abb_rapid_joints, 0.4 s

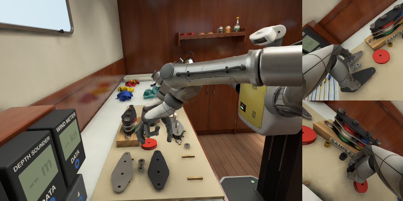R joints 87 46 -70 102 -120 82 -104, 624 -42 849, 0 0 -100, 100 0 0, 18, tips 16 32 134, 26 66 135, 6 67 135, -11 44 69. L joints 114 81 -105 109 -96 56 -124, 601 266 935, 0 0 -100, -100 0 0, 78, tips 11 -4 134, 26 -98 136, 7 -98 135, -11 -43 71. Torso joints 531. Base. Camera 593 818 1269, 3 -95 -32, -100 -1 -6
T_ROB_R: MoveAbsJ [87.2,45.6,-70.3,102.1,-119.7,82.0,-103.9], vmax, fine, tool0;
T_ROB_R: g_MoveTo 18.4;
T_ROB_R: Set_thumb [15.6,32.2,134.0];
T_ROB_R: Set_index [26.4,66.4,135.4];
T_ROB_R: Set_middle [6.2,67.4,134.7];
T_ROB_R: Set_ring [-10.7,43.6,68.8];
T_ROB_L: MoveAbsJ [113.8,80.9,-105.0,109.2,-96.0,55.9,-124.5], vmax, fine, tool0;
T_ROB_L: g_MoveTo 78.0;
T_ROB_L: Set_thumb [11.0,-3.9,133.7];
T_ROB_L: Set_index [26.1,-98.1,135.5];
T_ROB_L: Set_middle [6.8,-98.0,135.3];
T_ROB_L: Set_ring [-10.5,-43.4,71.1];
Set_torso [531.1];
Set_base [0.0,0.0,0.0];

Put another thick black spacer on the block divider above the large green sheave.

T_ROB_R: MoveAbsJ [90.0,44.1,-69.3,103.0,-117.7,85.2,-102.0], vmax, fine, tool0;
T_ROB_R: g_MoveTo 3.4;
T_ROB_R: Set_thumb [16.5,45.6,130.0];
T_ROB_R: Set_index [24.2,58.0,133.0];
T_ROB_R: Set_middle [6.1,62.2,132.7];
T_ROB_R: Set_ring [-10.7,44.1,63.8];
T_ROB_L: MoveAbsJ [113.8,81.0,-105.0,109.3,-96.0,55.8,-124.5], vmax, fine, tool0;
T_ROB_L: g_MoveTo 78.5;
T_ROB_L: Set_thumb [10.6,-3.9,133.7];
T_ROB_L: Set_index [26.1,-98.3,135.5];
T_ROB_L: Set_middle [6.8,-98.2,135.3];
T_ROB_L: Set_ring [-10.5,-43.8,70.3];
Set_base [-0.1,-0.1,0.0];
